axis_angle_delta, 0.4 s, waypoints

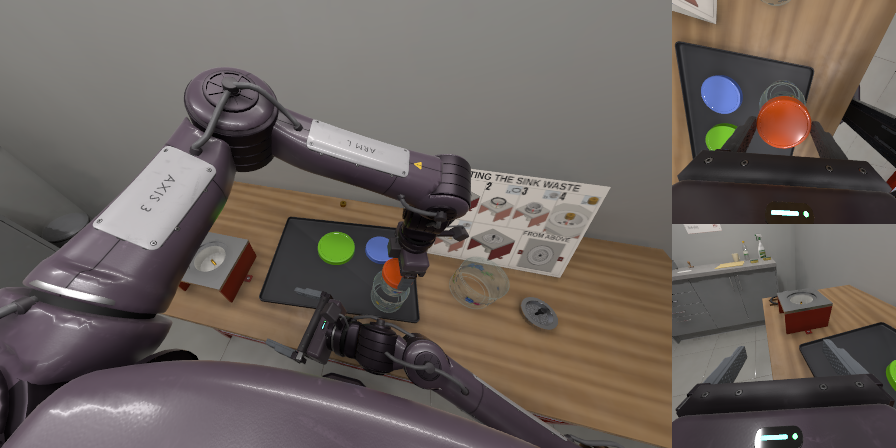R 260 157 167, 16 92 -35, 99 -17 0, 110. L 422 -79 185, 0 0 -100, -99 -17 0, 78. Base. Camera 130 16 682, 62 14 -77, 22 -97 0

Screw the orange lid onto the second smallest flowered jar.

right position: 0.0 0.0 0.0
left position: 0.2 0.1 -4.3; gripper: 6.9
base: 0.0 0.0 0.0
